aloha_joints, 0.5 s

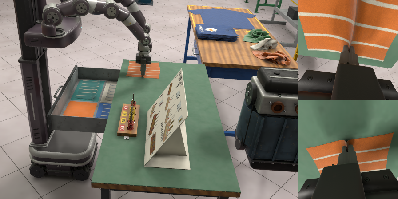R joints -15 72 13 54 0 41 106, 563 -50 845, 0 0 -100, -100 0 0, 2. L joints -4 71 8 66 0 35 -86, 561 154 846, 0 0 -100, -100 0 0, 2. Torso joints 798. Base. Camera 616 -1892 1732, 0 86 -51, 100 3 6
[-0.072, 1.232, 0.135, 1.155, -0.001, 0.612, -1.494, 0.03, -0.270, 1.255, 0.226, 0.935, -0.001, 0.721, 1.842, 0.03, 0.798, 0.000, 0.000, 0.000]

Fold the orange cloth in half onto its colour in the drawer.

[-0.073, 1.104, 0.139, 1.242, -0.001, 0.652, -1.493, 0.00, -0.270, 1.117, 0.238, 1.027, -0.001, 0.757, 1.843, 0.00, 0.798, 0.000, 0.000, 0.000]
